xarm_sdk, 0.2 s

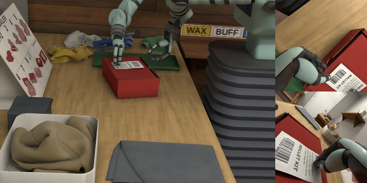R 522 -53 87, 3 31 -95, 10 95 31, 0, tips 11 42 102, 17 35 103, 3 42 105. L 391 -82 116, 86 22 -46, 44 11 89, 12, tips 13 -27 105, 18 -52 105, 3 -52 105. Base. Camera 569 1490 645, -8 -91 -40, -100 5 7
right.set_servo_cartesian([521.7, -52.7, 86.7, 162.0, 0.0, 173.9])
right.set_gripper_position(0)
right.move_thumb(10.8, 41.9, 101.6)
right.move_index(17.4, 35.0, 102.7)
right.move_middle(3.5, 42.2, 104.9)
left.set_servo_cartesian([390.5, -81.8, 116.0, 117.2, -0.2, 104.1])
left.set_gripper_position(128)
left.move_thumb(12.9, -27.0, 104.9)
left.move_index(17.6, -51.5, 105.3)
left.move_middle(3.2, -52.0, 105.3)
base.move(0.0, 0.0, 0.0)

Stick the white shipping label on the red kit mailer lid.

right.set_servo_cartesian([519.6, -47.9, 83.0, 162.2, -0.3, 174.0])
right.move_thumb(14.4, 54.1, 95.6)
right.move_index(16.1, 28.7, 99.0)
right.move_middle(3.7, 34.7, 101.3)
left.set_servo_cartesian([386.7, -73.1, 130.5, 117.2, -0.2, 104.1])
left.set_gripper_position(315)
left.move_thumb(12.9, -16.4, 104.9)
left.move_index(17.6, -62.2, 105.3)
left.move_middle(3.2, -62.6, 105.3)
